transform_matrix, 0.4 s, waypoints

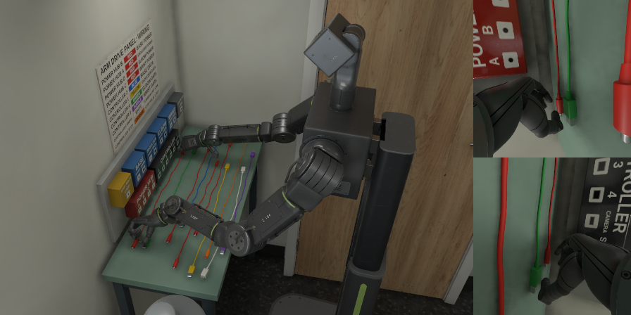R 684 -357 869, 41 -61 -68, 83 56 0, 32, tips 13 9 92, 13 70 93, 5 37 62, -8 33 56, -18 33 50. L 645 197 870, 28 68 -68, -93 38 0, 10, tips 14 -24 90, 15 -55 91, 5 -36 62, -8 -34 55, -18 -33 50. Base. Camera 19 1047 1975, 24 -76 -60, -95 -30 0
right matrix: -0.382 0.826 0.414 0.684 0.562 0.563 -0.606 -0.357 -0.734 0.001 -0.679 0.869; gripper: 0.032; thumb: 0.013 0.009 0.092; index: 0.013 0.070 0.093; middle: 0.005 0.037 0.062; ring: -0.008 0.033 0.056; little: -0.018 0.033 0.050
left matrix: -0.257 -0.926 0.277 0.645 -0.633 0.378 0.676 0.197 -0.730 -0.001 -0.683 0.870; gripper: 0.010; thumb: 0.014 -0.024 0.090; index: 0.015 -0.055 0.091; middle: 0.005 -0.036 0.062; ring: -0.008 -0.034 0.055; little: -0.018 -0.033 0.050
base: 0.000 0.000 0.000

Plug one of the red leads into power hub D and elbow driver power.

right matrix: -0.386 0.826 0.410 0.687 0.561 0.563 -0.607 -0.355 -0.733 -0.004 -0.681 0.852; thumb: 0.013 0.008 0.092; index: 0.013 0.070 0.092; middle: 0.005 0.036 0.063; ring: -0.009 0.033 0.055
left matrix: -0.262 -0.922 0.284 0.651 -0.627 0.387 0.676 0.198 -0.734 -0.001 -0.680 0.850; thumb: 0.014 -0.023 0.090; ring: -0.009 -0.034 0.055
